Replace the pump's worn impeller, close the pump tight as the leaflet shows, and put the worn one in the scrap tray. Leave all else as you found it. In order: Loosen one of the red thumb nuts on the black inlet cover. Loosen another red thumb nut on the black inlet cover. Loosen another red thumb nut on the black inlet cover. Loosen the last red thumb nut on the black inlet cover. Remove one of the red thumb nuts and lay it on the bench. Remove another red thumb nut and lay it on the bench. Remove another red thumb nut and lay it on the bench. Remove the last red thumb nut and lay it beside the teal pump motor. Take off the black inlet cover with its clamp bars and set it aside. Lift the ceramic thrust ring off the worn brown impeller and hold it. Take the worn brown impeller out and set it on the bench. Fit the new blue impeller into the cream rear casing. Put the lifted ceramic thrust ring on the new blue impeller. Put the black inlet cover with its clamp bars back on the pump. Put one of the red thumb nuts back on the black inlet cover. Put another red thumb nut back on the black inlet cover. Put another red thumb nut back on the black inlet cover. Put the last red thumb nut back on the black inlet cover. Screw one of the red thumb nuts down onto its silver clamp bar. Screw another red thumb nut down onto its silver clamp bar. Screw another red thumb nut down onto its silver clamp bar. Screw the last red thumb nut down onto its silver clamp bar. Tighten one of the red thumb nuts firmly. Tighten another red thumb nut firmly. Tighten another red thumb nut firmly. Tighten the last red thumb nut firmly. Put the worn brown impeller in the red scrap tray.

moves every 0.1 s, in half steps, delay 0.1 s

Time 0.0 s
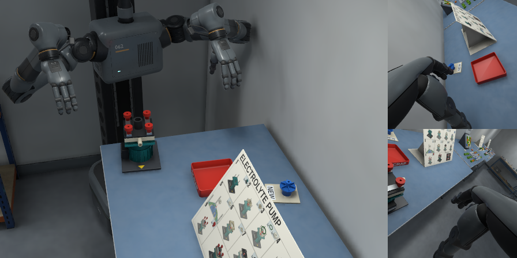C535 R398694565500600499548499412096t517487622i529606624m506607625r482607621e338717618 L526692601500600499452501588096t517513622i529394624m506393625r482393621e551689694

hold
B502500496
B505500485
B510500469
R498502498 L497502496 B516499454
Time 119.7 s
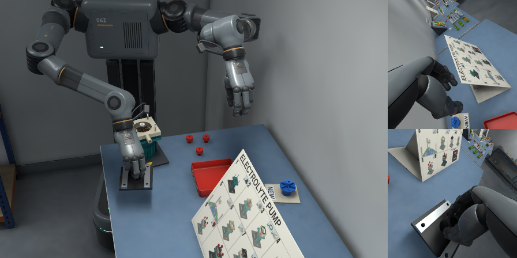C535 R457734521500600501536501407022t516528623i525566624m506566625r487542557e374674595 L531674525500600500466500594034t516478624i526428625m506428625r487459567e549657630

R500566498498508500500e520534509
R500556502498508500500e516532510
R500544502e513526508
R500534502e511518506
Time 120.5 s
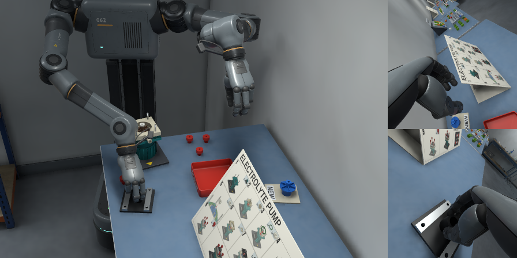C535 R457755519500600500529500404022t516528623i525566624m506566624r487542557e381685598 L531674525500600500466500594034t516478624i526428625m506428625r487459567e549657630

hold
hold
R500498500500500500500
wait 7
R500502500500498500500t503521493i499490497m500489495
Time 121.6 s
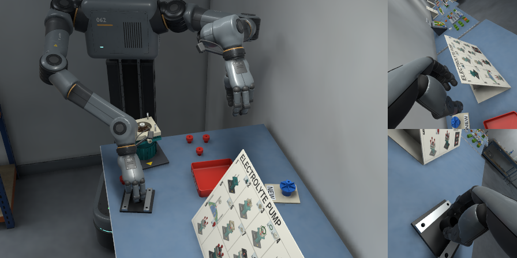C535 R457755519500600499529499404022t516528623i525566624m506566624r487542557e381684598 L531674525500600500466500594034t516478624i526428625m506428625r487459567e549657630

R500504500502496500500t501506499i500497500m500497499
R498504502502494500500t500499500i500501500m500501500
R500504502500494500500i500501500m500501500
R500504502500494500500t499498500i500501500m500502500
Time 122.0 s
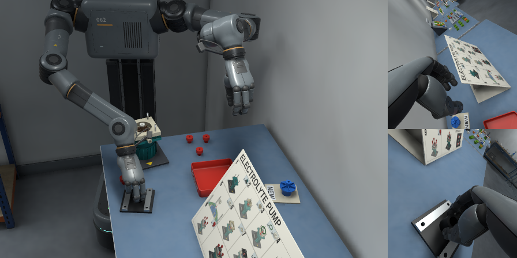C535 R457756519500600500532500405026t517526623i525568625m506568625r487542557e381684598 L531674525500600500466500594034t516478624i526428625m506428625r487459567e549657630

R500500502502494500500t500498500i500502500m500502500
R500496502500494500500t500494500i500505500m500505500r500499502
R500488500500494500500t500495500i501506500r500499505
R498470500t500497500i500503500r500498506
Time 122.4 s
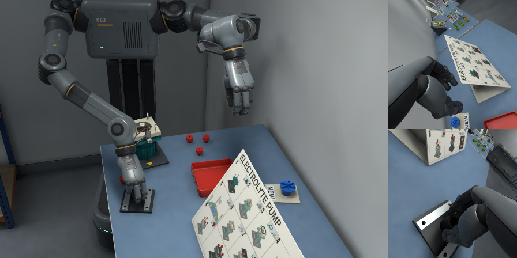C535 R457755520500600500536500407033t517522623i526571625m506572625r487542558e380684598 L531674525500600500466500594034t516478624i526428625m506428625r487459567e549657630

R498448500500496500500r500499506
R501422504500488500500i500499500m500499500r500499505
R500404512500478500500i500499500m500499500e462444487
R498392529500472500500r500500502e452436489
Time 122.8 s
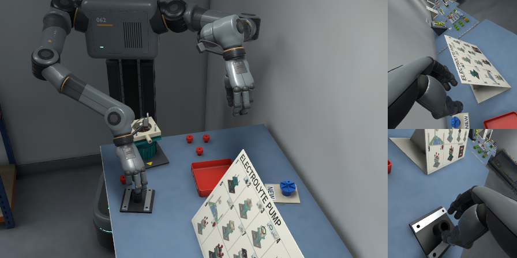C535 R457742520500600500543500410036t516521623i526573625m506573625r487540565e376679596 L531674525500600500466500594034t516478624i526428625m506428625r487459567e549657630

R499392549502470500500e445438496
R499406573502470500500
R498428595502468500500
R498454611502468500500
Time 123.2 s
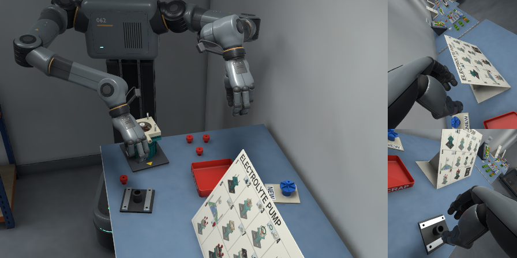C535 R457719536500600499564499423035t516521623i526573625m506573625r487540566e360665596 L531674525500600500466500594034t516478624i526428625m506428625r487459567e549657630

R499474619502468500500e447482514
R498492624502468502500e454488515
R498502624502470502500e462494514
R497510620502472500500e468500513
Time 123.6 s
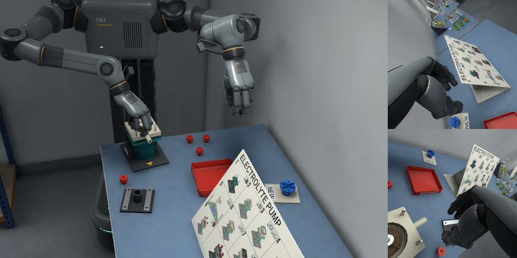C535 R457716559500600499578499438035t516521623i526573625m506573625r487540566e351662599 L531674525500600500466500594034t516478624i526428625m506428625r487459567e549656630

R498514607502472500500
R500520583502476500500
R500526557502484500500
R500518528502492502500
